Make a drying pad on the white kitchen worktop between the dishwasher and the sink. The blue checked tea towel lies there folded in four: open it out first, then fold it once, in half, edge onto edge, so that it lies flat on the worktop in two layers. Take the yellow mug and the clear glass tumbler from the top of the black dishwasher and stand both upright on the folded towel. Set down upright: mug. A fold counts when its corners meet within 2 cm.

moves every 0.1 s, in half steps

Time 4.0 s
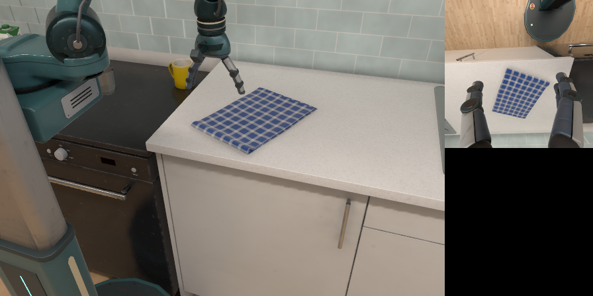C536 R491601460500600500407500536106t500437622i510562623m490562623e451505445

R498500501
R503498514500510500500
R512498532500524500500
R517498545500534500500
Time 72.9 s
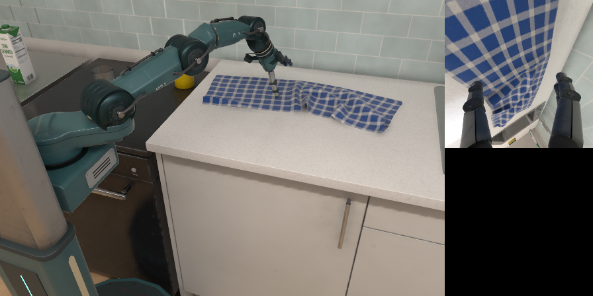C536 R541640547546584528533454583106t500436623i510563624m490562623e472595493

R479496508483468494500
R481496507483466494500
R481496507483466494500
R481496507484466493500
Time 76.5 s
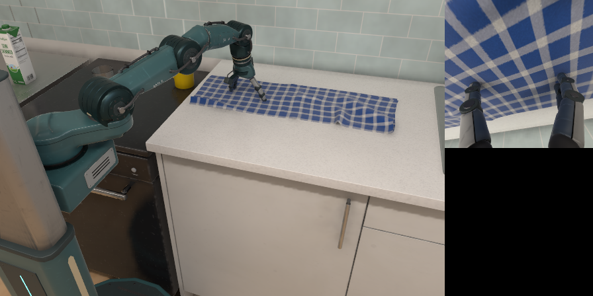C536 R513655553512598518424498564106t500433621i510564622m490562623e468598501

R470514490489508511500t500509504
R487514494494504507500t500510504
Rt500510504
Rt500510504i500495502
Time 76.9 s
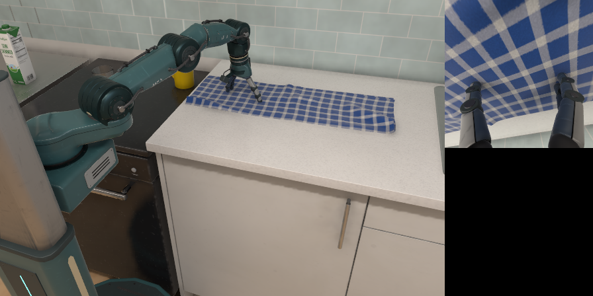C536 R511655552510599514425498566106t500434621i510564622m490562623e466597502

Rt500511504i500495503
R496512501499498503500
R500510504501494502500t500511504i500494503
hold
R497510503501498502500t500510503
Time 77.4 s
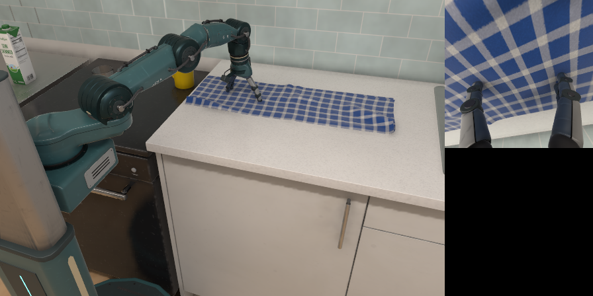C536 R511655552510599514423498564106t500437622i510564623m490562623e467598503

Ri500494502
Rt500509503i500494502
Rt500508503
Rt500507503
hold
R499502503t500509500i500491500m500493500
R496478506501498502500t500512500i500488500m500488500
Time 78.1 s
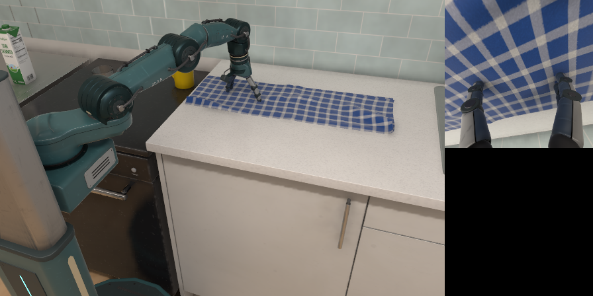C536 R511655553509599514423498564106t500439623i510560624m490560623e466598503

R486458518503494501500i500489499m500488500
R465452541507488497500t500508499i500490499m500489500
R446464561510484494500t500506499i500489499m500489499e471488520
R437478576512480491500t500506500i500488500m500489500e467502530
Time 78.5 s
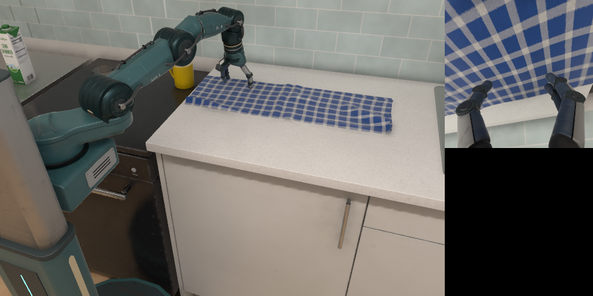C536 R505647562510598519418497557078t500452623i510545623m490545623e463594506

R435488581512478491500t500506500i500488500m500488500
R432492584512478493500t500507500i500488500m500487500
R435494581512478493500t500507500i500489500m500488500
R441500574512480493500t500508500i500495500m500495500
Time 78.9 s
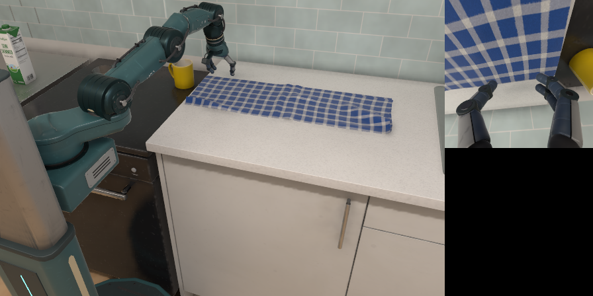C536 R493645577511596527411498545059t500459623i510533623m490532623e455596514

R452510559510484494500t500508500i500496500m500496500
R471522535505490496500t500509500
R486526514503494497500t500502500i500497500m500497500
R495516504502498499500t500513497i500487498m500488498
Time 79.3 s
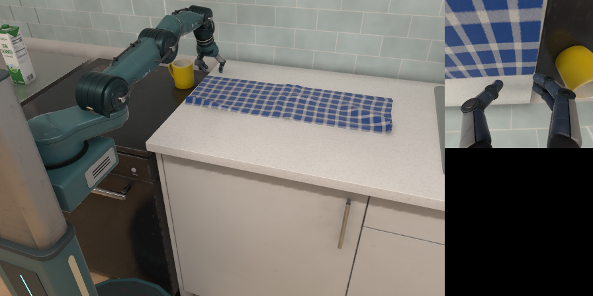C536 R484649589512593534406499535044t500469623i510527623m490527623e450599518

Rt500502500i500499500m500499500
Rt500502500m500502500
hold
hold
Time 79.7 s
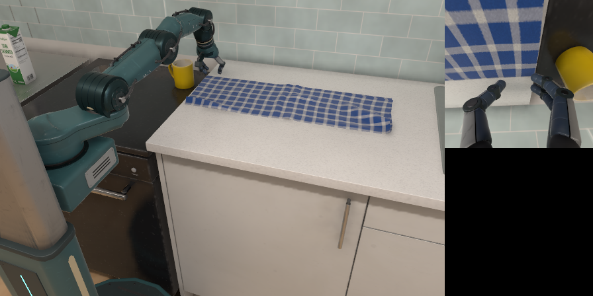C536 R484650589512593534406499535038t500473622i510525623m490525623e450599519

hold
R500500496i500501500
hold
hold
R499498496
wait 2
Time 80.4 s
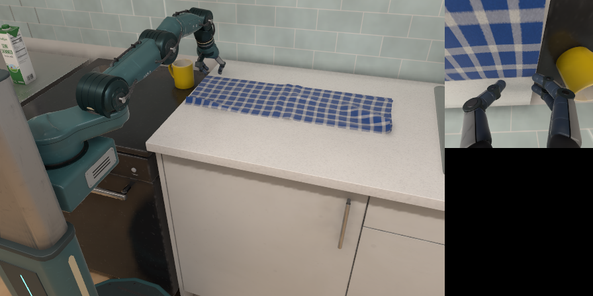C536 R484650589512593534406499535039t500473622i510526623m490526623e450599518

R500504496
R503510497
R503514497
R501514497
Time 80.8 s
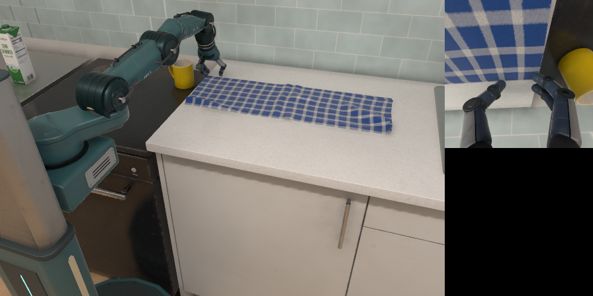C536 R485652589512593534406499535039t500473622i510526623m490526623e451600518

R503512497
R503510497
R501506497
hold
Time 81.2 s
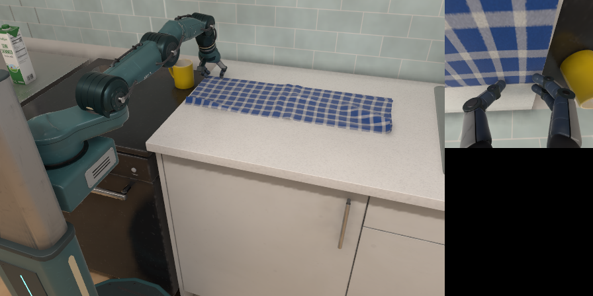C536 R485654589512593534406499535039t500473622i510527623m490526623e451601519

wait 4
Ri500500501
hold
hold
hold
R499498496
R499494496
R492494501e494502502
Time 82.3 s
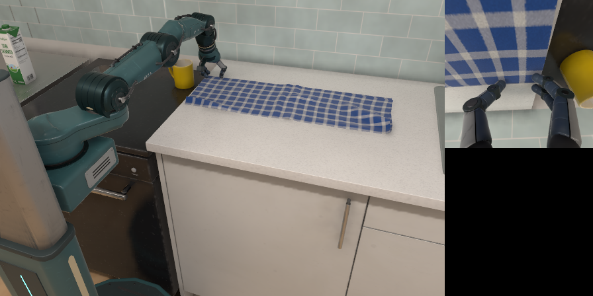C536 R485654589512593534406499535039t500473622i510526623m490526623e451601518

R482496505e492508501
R476498505e491502504
R480500503e491500505
R487502501
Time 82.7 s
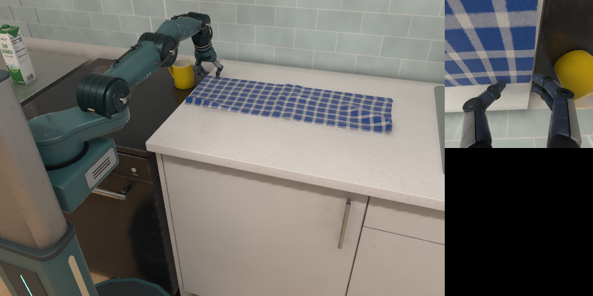C536 R482654590512593534406499535039t500473622i510527624m490526623e449601519

R496502500
hold
hold
hold
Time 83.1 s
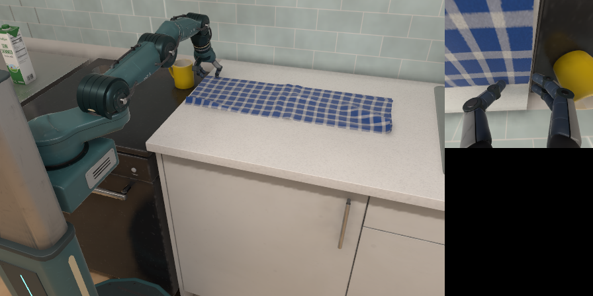C536 R481654590512593534406499535039t500473622i510527624m490526623e449602519

R502498495
R508498493
R512498491
R512498493
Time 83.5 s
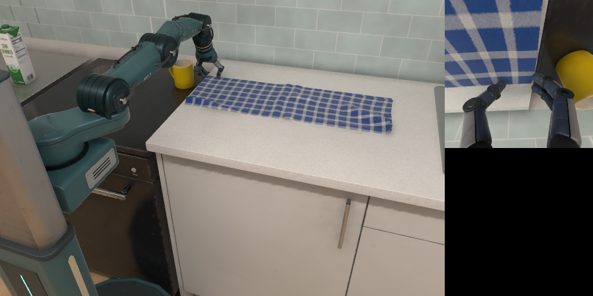C536 R483654589512593534406499535039t500473622i510527624m490526623e450602519

R514498492
R512500493
R512500491
R510498492i500500499
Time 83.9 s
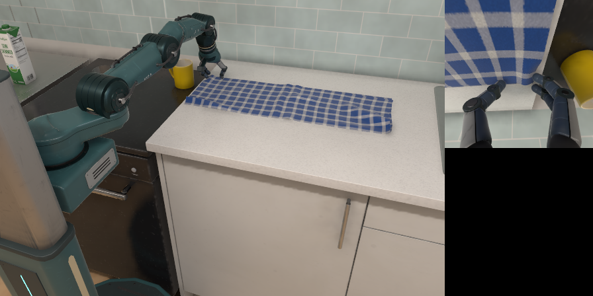C536 R486654589512593534406499535040t500473622i510527624m490526623e451602519

R513498491
R510500494
R507500495
R500498496
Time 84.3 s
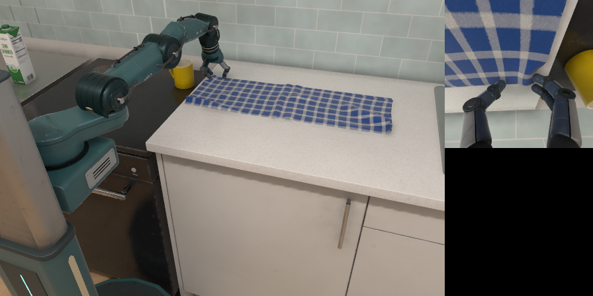C536 R488654588512593534406499535039t500473622i510527623m490526623e452602519

hold
hold
hold
hold
R492498501
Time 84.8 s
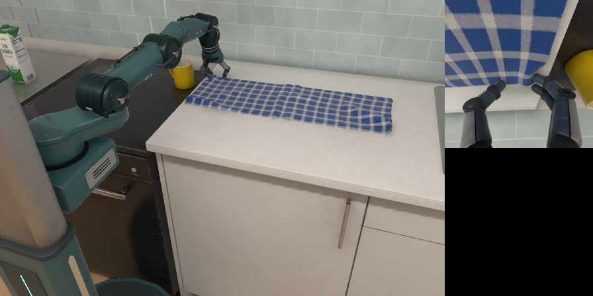C536 R488654588512593534406499535039t500473622i510527623m490526623e452602518

R484498504
R480498503
R480498503
R482498503
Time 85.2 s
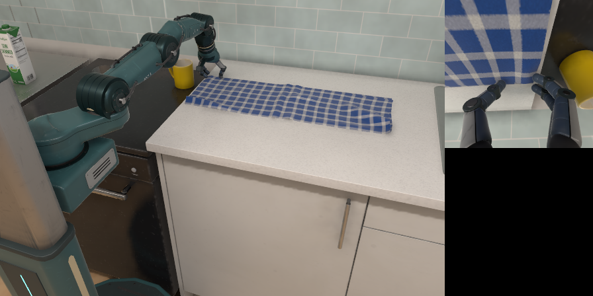C536 R484654589512593534406499535039t500473622i510527623m490526623e451602518

R482500505
R488500502
hold
R499498496
hold
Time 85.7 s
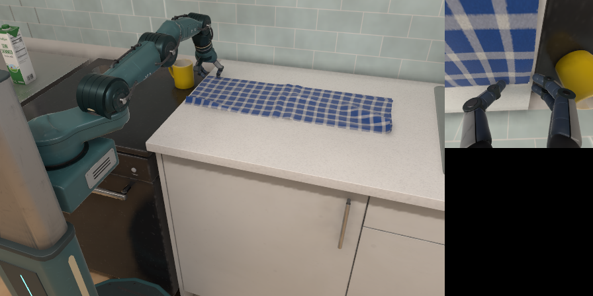C536 R482654590512593534406499535039t500473622i510527623m490526623e450601519

hold
R499494496
R500492496
R507494495
R515496494
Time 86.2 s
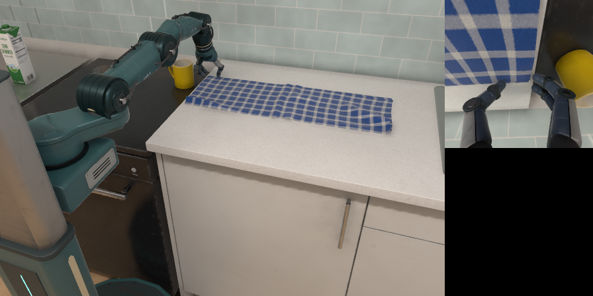C536 R483653590512593534406499535039t500473622i510527623m490526623e450601519

R518498491
R517500489
R510502492
R503504497
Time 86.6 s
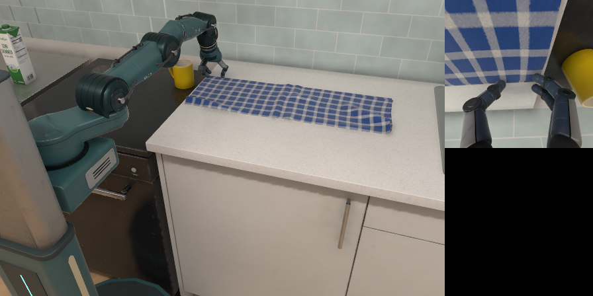C536 R487653588512593534406499535039t500473622i510527623m490526623e451601519

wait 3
Ri500500501
hold
hold
R502500495
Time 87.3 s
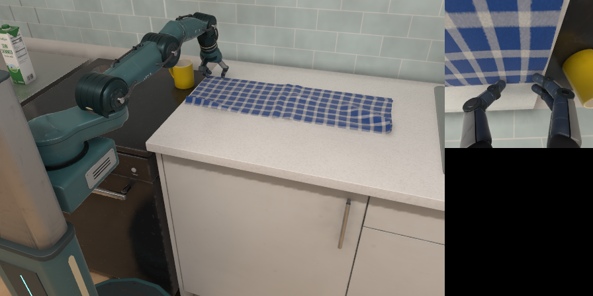C536 R487654588512593534406499535039t500473622i510527623m490526623e451602519

R508500493
R512500491
R510500494
R510500494
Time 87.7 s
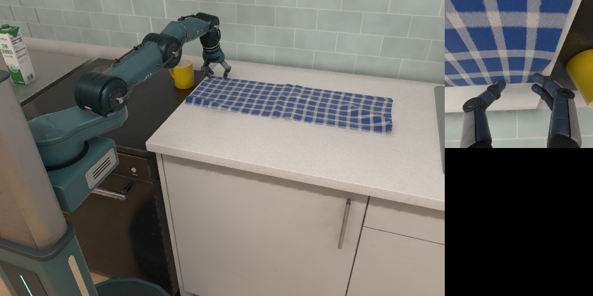C536 R489654588512593534406499535040t500473622i510527623m490526623e452602519

R509500495i500499500
R510500492
R508500493
R507500495
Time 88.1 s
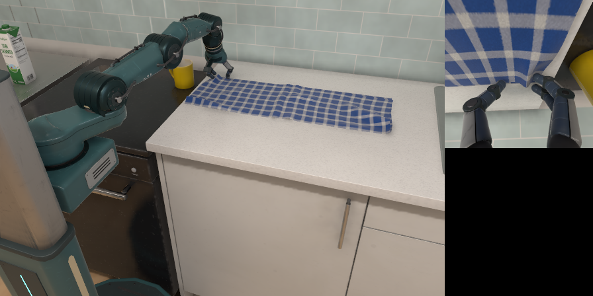C536 R491654587512593534406499535040t500473622i510527623m490526623e453602519

hold
Ri500498499
hold
hold
R499498496
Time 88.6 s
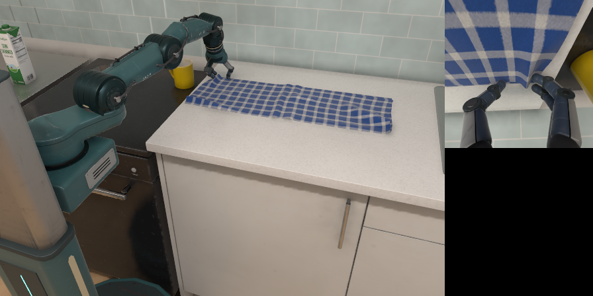C536 R491654587512593534406499535039t500473622i510526623m490526623e453603519

hold
R493498498
R487498501i500501500
R484498502i500501501
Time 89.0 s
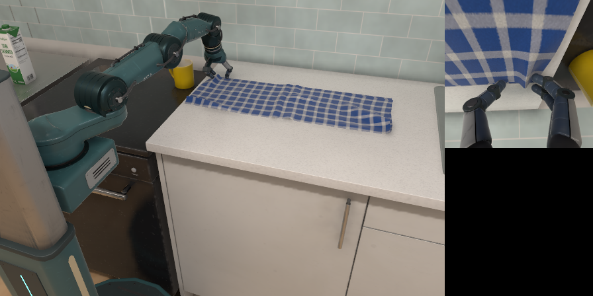C536 R490654587512593534406499535039t500473622i510526623m490526623e453602519

R482498503
R484500502
R486500503
R492494501
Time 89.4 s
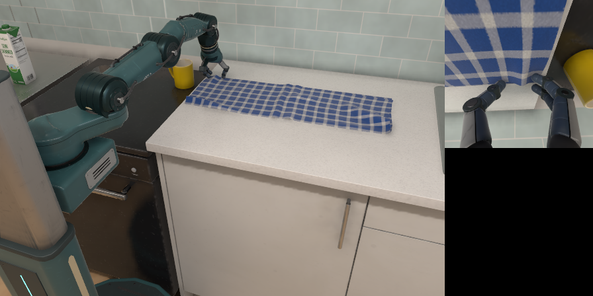C536 R487654588512593534406499535039t500473622i510526623m490526623e452601519

R497490499
R505490507i500501500
R508494510
hold
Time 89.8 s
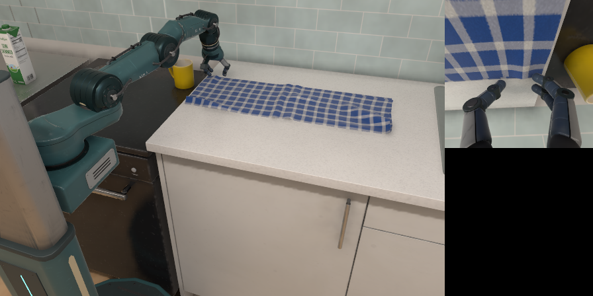C536 R488653590512593534406499535039t500473622i510527623m490526623e450603522

hold
R500496496
hold
hold
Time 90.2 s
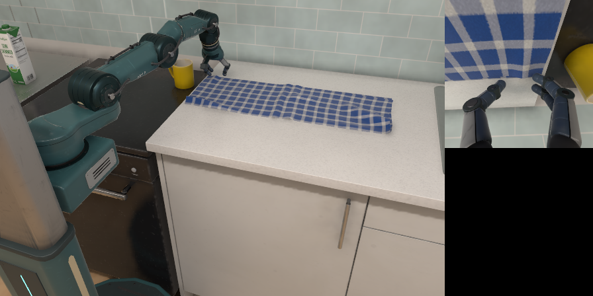C536 R488652590512593534406499535039t500473622i510527623m490526623e449603523

Re496492500
R493500492
R483500485
R483498479
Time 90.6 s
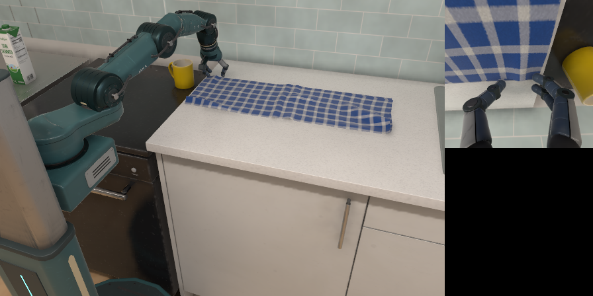C536 R486653589512593534406499535039t500473622i510527623m490526623e449595521

hold
hold
hold
R497500497
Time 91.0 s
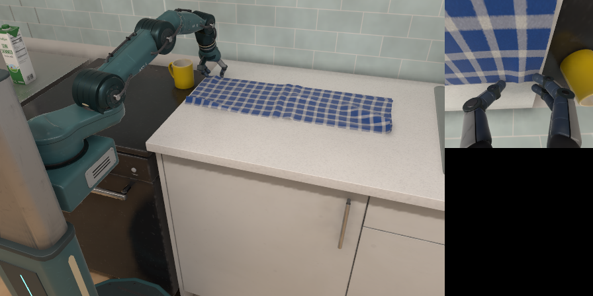C536 R486653588512593534406499535039t500473622i510527623m490526623e449592520

hold
hold
R501502497
R501506497
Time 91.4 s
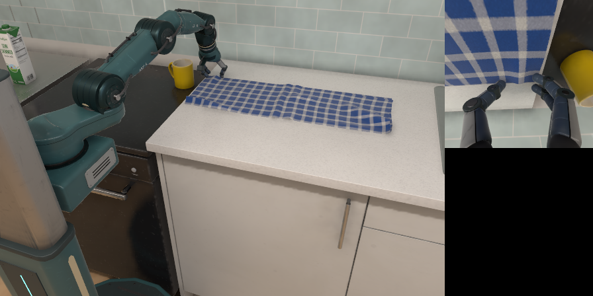C536 R486653588512593534406499535039t500473622i510527623m490526623e449592520

hold
hold
hold
R504498494
R508498493
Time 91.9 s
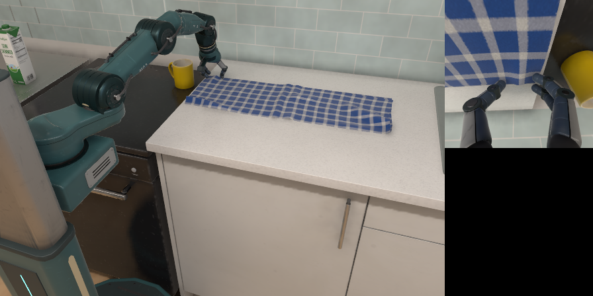C536 R486654588512593534406499535039t500473622i510527623m490526623e450592519

R510500492
R510500494
R510498494
R510498492
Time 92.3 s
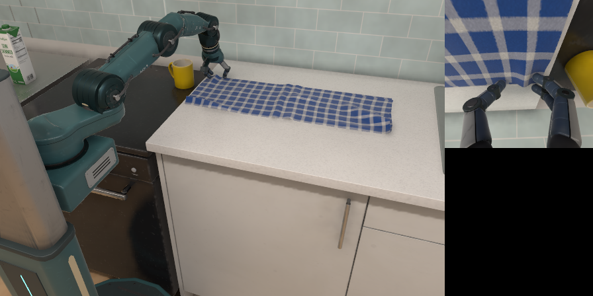C536 R489654587512593534406499535040t500473622i510527623m490526623e451594519

R510498492
R510498492
R509498495
R509500495
